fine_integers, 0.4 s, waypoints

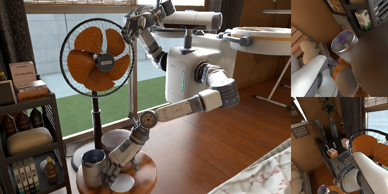R 389 32 779, 61 47 -64, 64 -77 4, 8, tips 15 35 124, 21 58 125, 4 58 125, -13 59 122, -27 61 109. L 563 240 351, -1 1 -100, -99 10 1, 96, tips 15 12 123, 21 -105 124, 4 -106 125, -13 -107 122, -28 -104 102. Camera 829 762 885, -53 -75 -39, -82 57 1
38904,3244,77932,-24698,-9112,-11792,775,1507,3537,12444,2104,5807,12521,403,5817,12486,-1252,5923,12197,-2748,6109,10936,56330,24048,35139,-21028,23311,265,9600,1459,1220,12286,2066,-10540,12402,419,-10645,12547,-1257,-10690,12195,-2840,-10431,10227

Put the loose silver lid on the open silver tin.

38903,3251,77929,-24697,-9110,-11793,799,1509,3508,12451,2102,5794,12505,403,5846,12447,-1253,5916,12199,-2741,6105,10938,56216,24025,31971,-21054,23350,310,9600,1465,1233,12282,2074,-10559,12396,449,-10673,12529,-1251,-10709,12189,-2826,-10440,10244
